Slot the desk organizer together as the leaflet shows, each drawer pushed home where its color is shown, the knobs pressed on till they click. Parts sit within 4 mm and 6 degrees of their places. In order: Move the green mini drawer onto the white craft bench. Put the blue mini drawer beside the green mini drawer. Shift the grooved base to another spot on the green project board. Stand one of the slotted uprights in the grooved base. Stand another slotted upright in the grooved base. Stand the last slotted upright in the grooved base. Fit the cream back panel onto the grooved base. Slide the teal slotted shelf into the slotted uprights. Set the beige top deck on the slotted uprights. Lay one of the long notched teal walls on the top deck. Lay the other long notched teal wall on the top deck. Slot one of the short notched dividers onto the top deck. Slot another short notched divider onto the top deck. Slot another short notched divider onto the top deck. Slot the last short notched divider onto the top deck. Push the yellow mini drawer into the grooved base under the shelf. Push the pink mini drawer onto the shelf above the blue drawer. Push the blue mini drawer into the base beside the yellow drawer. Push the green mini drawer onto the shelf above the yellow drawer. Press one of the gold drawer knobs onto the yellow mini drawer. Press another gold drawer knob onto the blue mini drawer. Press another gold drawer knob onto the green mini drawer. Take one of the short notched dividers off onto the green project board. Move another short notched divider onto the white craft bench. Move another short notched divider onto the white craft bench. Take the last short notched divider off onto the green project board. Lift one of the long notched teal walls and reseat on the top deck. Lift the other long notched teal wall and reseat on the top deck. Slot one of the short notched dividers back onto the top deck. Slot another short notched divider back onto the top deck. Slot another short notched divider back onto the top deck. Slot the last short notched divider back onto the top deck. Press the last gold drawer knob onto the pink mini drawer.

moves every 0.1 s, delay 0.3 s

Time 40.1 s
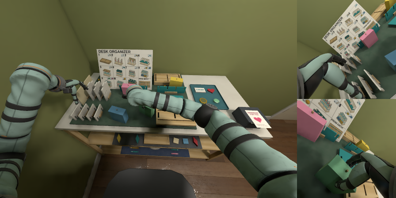C549 R496621344500600501556500583042t513512605i518567606m504566605e553581298 L413591338500600500494500400081t513510603i518411604m503411605e382592265

Rt500506499i500496499m500497500
Rt501510498i500493498m500495499
Rt501511498i500492498
Rt500507499i500495499m500496499
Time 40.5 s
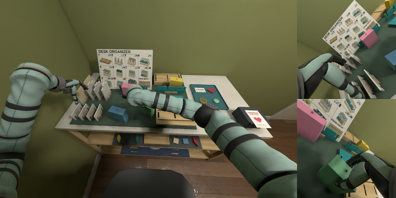C549 R496621344500600501556500583039t513513604i518565606m504564605e553581298 L413591338500600500494500400081t513510603i518411604m503411605e382592265

Rt500502500i500498500m500498500
Rt499499501i500500501
Rt499498501
hold
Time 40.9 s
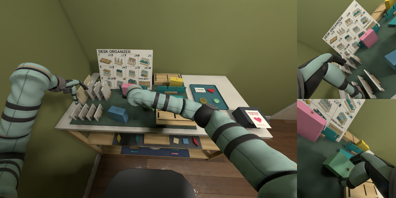C549 R496621344500600500556500583024t513521603i518558604m504559604e553581297 L413591338500600500494500400081t513510603i518411604m503411605e382592265

Rm500499500
Rm500499501
Rt501500500
hold
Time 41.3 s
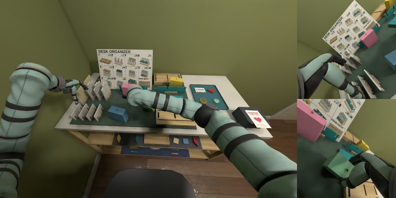C549 R496621344500600500556500583027t512519604i518558605m504558604e553581297 L413591338500600500494500400081t513510603i518411604m503411605e382592265

hold
R500498498t499500500
R498497497t500503500m500499500
R497495497t500508499i500497499m500497499
